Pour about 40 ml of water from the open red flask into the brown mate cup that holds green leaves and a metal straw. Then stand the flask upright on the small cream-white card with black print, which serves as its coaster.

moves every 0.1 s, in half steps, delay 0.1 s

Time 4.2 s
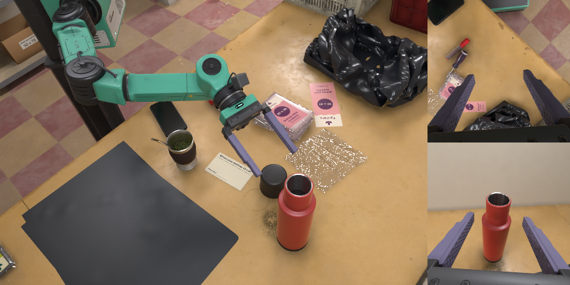C552 R517650350551536422416500446080e413631407 L484635496499600500500500600080e447605553

R498536502e504540501 L495538503e500540498
R497534504e502540500 L497538504e499540496
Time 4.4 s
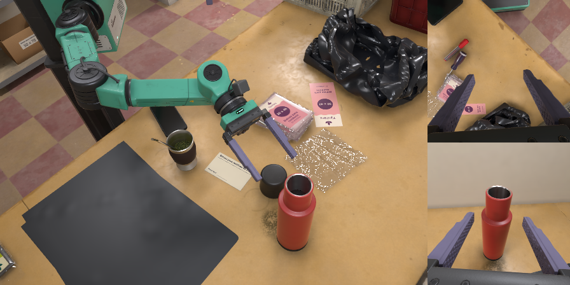C552 R517653350551536422416500446080e413635407 L484639496499600500500500600080e447609553

R498536502e502540500 L498538502e499540496
R498530502e504538501 L498532502e497536493
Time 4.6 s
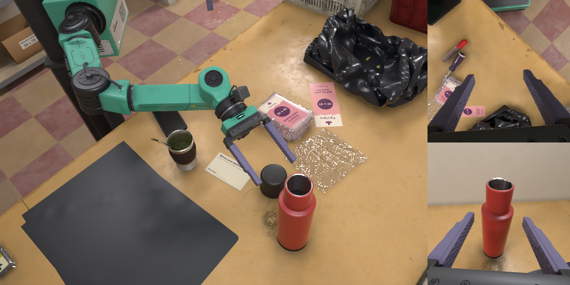C552 R517658350551536422416500446080e413639407 L484644496499600500500500600080e447614553

R498522502e504534501 L498522502e496530491
Le496516491
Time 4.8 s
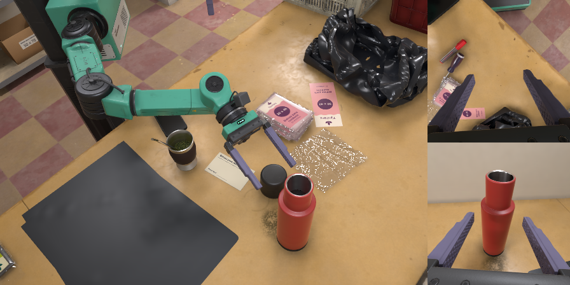C552 R517662350551536422416500446080e413644407 L484648496499600500500500600080e447618553

hold
R497496504
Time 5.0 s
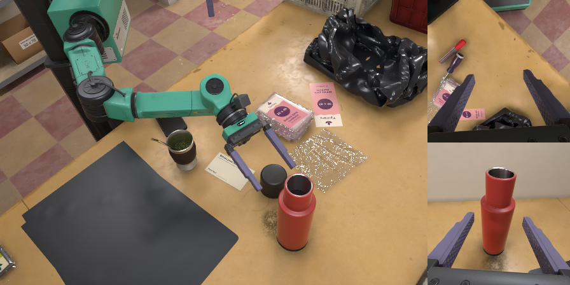C552 R517662350551536422416500446080e413646407 L484648496499600500500500600080e446620552

L497500504
hold
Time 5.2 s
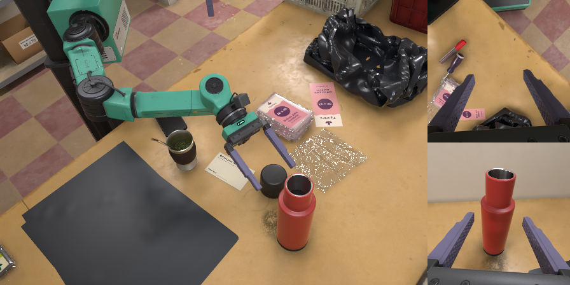C552 R517662350551536422416500446080e413646407 L484648496499600500500500600080e446620552

hold
R503504495
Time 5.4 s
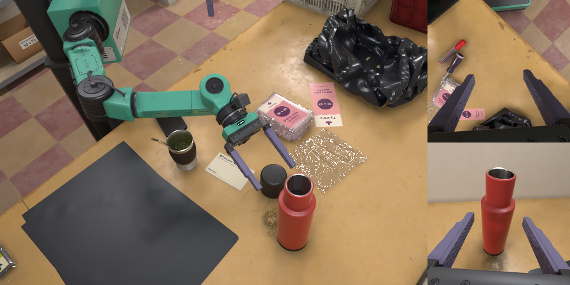C552 R517662350551536422416500446080e413646407 L484648496499600500500500600080e446620553

R509514485500498500500
R517526477500496500500
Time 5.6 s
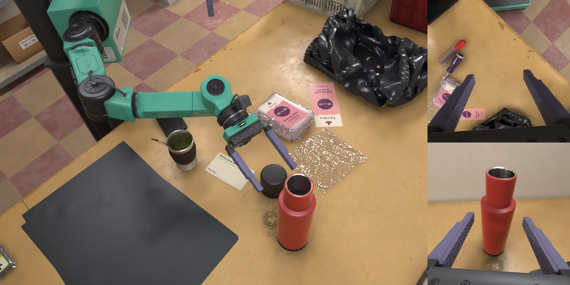C552 R518663349551536422416500446080e414646407 L484648496499600500500500600080e446620553

R522538470500494500500
R525542466
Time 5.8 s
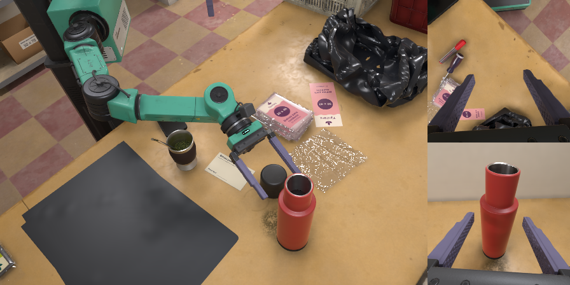C552 R520667346552536423417500444080e416647408 L484648496499600500500500600080e446620553

R524538470
R522534474
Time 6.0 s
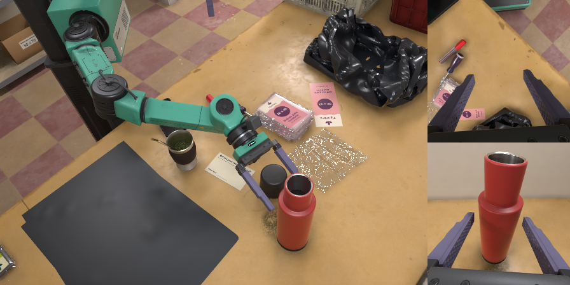C552 R523672342553536423418500443080e419648410 L484648496499600500500500600080e446620553

R519530475498498500500
R516524479
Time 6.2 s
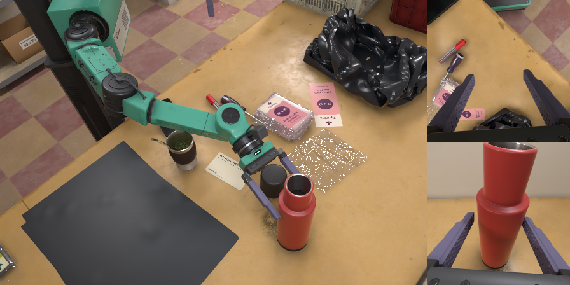C552 R526676338553536423418500443080e424650413 L484648496499600500500500600080e446620553

R514516482
R506506491
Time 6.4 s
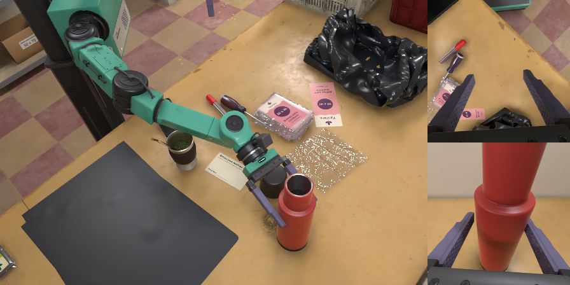C552 R527678336553536424418499443080e429653417 L484648496499600500500500600080e446620553

hold
hold
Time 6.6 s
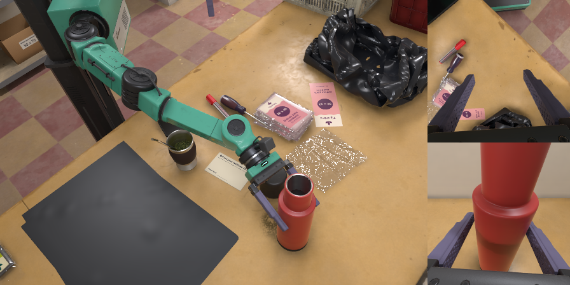C552 R529679335553536424418499442080e434654422 L484648496499600500500500600080e446620553

R497498505500500498460
R497498505500500498460
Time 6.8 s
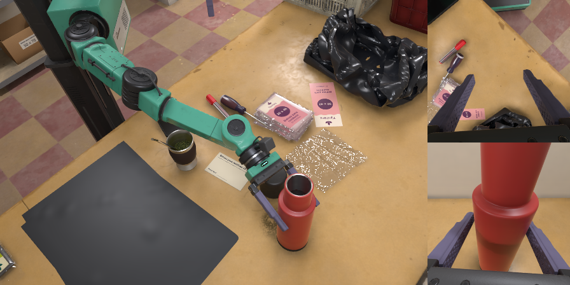C552 R529679335554536424418499442080e434655422 L484648496499600500500500600080e446620553

R497496505500500500460
R499498506500500500490
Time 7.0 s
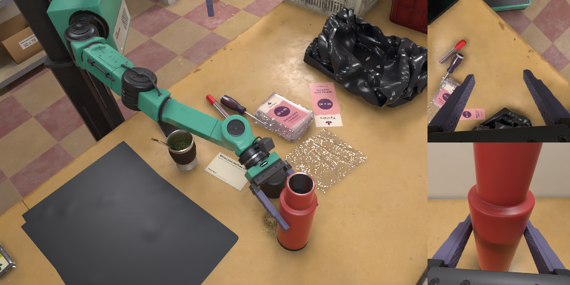C552 R528679335554536424418500442072e434655422 L484648496499600500500500600080e446620553

R497496504500500500490
R497492504500500500490
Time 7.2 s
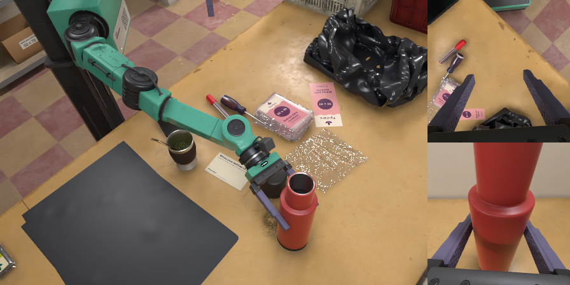C552 R529679334554536424418500443073e435655422 L484648496499600500500500600080e446620553

R497484504
R497468505
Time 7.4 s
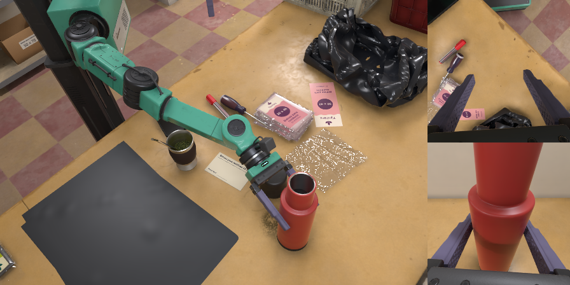C552 R529679334553537424418499442073e435655423 L484648496499600500500500600080e446620553

R493454505
R491448506
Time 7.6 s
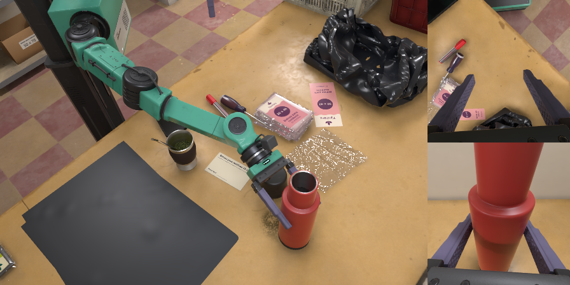C552 R530677334553537424418499443073e435653422 L485648496499600500500500600080e446620553

R491452506
R493466505
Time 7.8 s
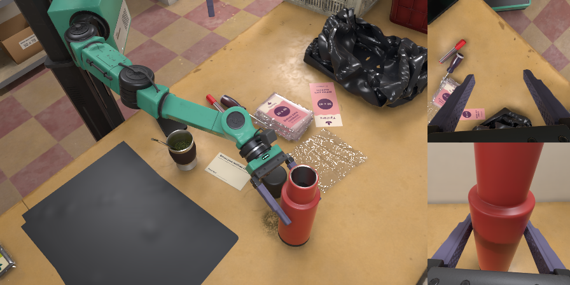C552 R529672335553536424418500443073e434651421 L484648496499600500500500600080e446620553

R493480503
R493486505
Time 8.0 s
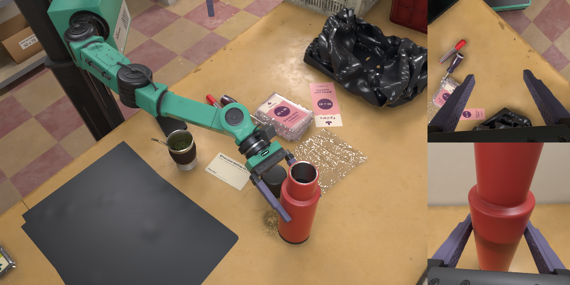C552 R529669334553537424418500443073e433650420 L484648496499600500500500600080e446620553

hold
hold
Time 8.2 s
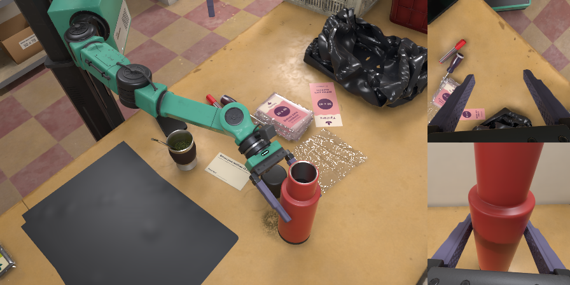C552 R529669334553536424418500443073e433649420 L484648496499600500500500600080e446620553

hold
hold
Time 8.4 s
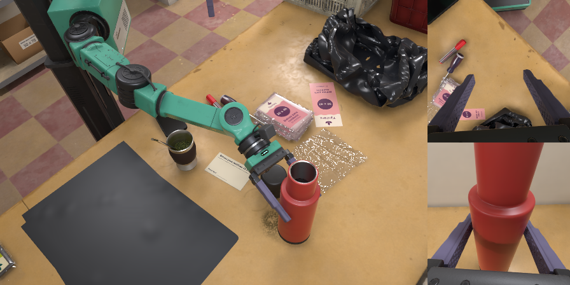C552 R529669334553536424418500443073e433649420 L484648496499600500500500600080e446620553

hold
R495490505
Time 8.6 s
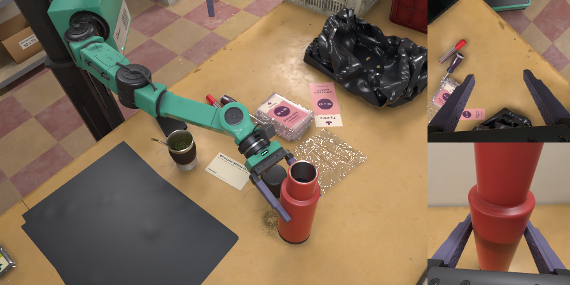C552 R529669334553536424418500443073e433649420 L484648496499600500500500600080e446620553

R495480505e505488503 L495488505e499490496
R495466507e502472502 L495474505e499476496
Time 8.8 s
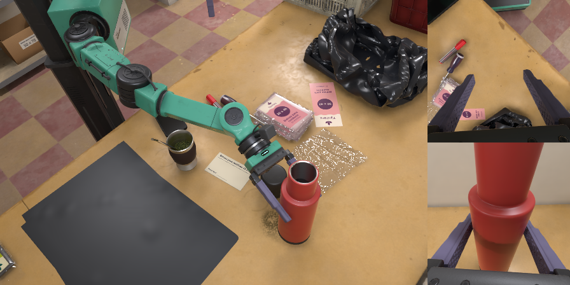C552 R529669334553536424418500443073e433649420 L484648496499600500500500600080e446620553

R493452507e502462502 L495460505e499464494
R493444507e504458503 L495450505e496456489
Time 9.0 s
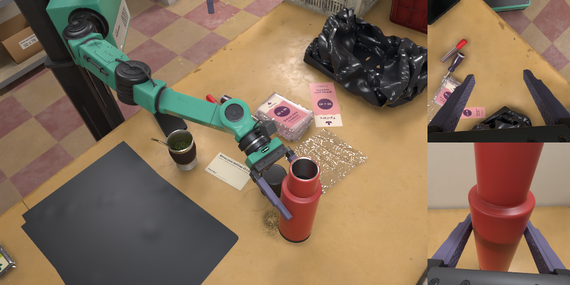C552 R529665334553536424418500443073e433646420 L484644496499600500500500600080e446617553

R493444507e503460505 L495450503e496456489
R493448505e505460505 L495454503e498458491
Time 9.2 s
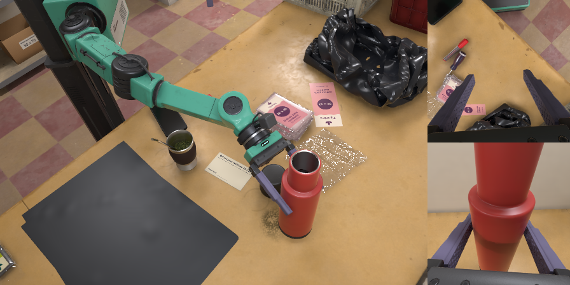C552 R529659334553536424418500443073e433641419 L484639496499600500500500600080e446612552

R493450505e505460505 L497454505e499460494
R495446507e504458503 L497454505e499458494
